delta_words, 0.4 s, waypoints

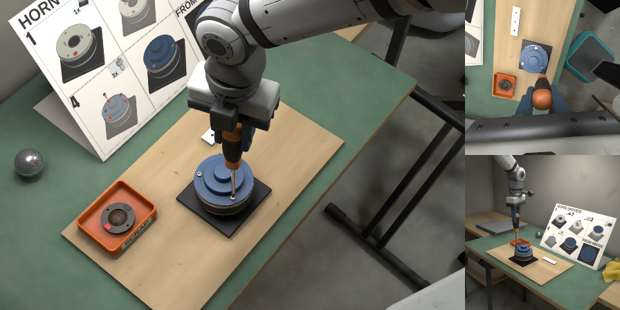R 6 763 513, 0 100 0, 94 0 -35, 29. Camera 1014, 1 84 54, 100 -1 0

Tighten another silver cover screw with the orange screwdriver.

R right 1 down 6 ccw 13 close 29
